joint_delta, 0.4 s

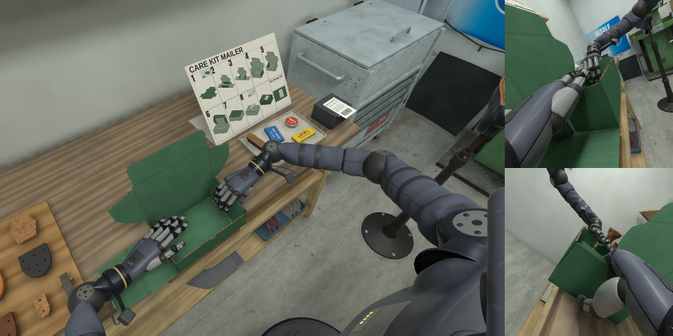R joints 53 39 -67 72 135 -59 -89, 546 -94 844, 1 52 -86, -1 86 52, 28, tips 17 26 123, 21 69 125, 4 68 125, -13 68 122, -28 78 109. L joints 42 38 -51 72 130 -61 -76, 541 115 836, -7 -61 -79, -25 78 -58, 30, tips 56 -103 75, 27 -143 97, 4 -153 102, -17 -145 98, -40 -125 83. Torso joints 669. Base. Camera 205 178 1578, 44 -46 -78, -69 -72 4

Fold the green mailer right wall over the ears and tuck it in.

R554503441537410531609472t502535487i499482495m500492497r500494499l501496500 L498494499487501495496501t500501501i500500500m500500500r500500500l500502502 T499 B500500499
